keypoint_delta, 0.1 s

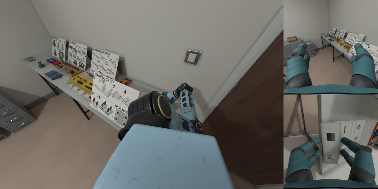R 187 599 541, -49 83 26, -73 -55 39, 50, tips 19 -33 131, 19 33 131, -19 34 132, -19 -33 131. L -421 124 -150, -48 7 88, 88 6 47, 112, tips 19 66 131, 19 -66 131, -19 -66 131, -19 66 131. Base. Head -80 44. Camera 641, 0 70 72, 100 0 0

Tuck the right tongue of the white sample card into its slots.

R496498502504500498509509496t500503500i500495499m500495499r500504500 L500500500500500500500500500t500500500r500500500 B500500500
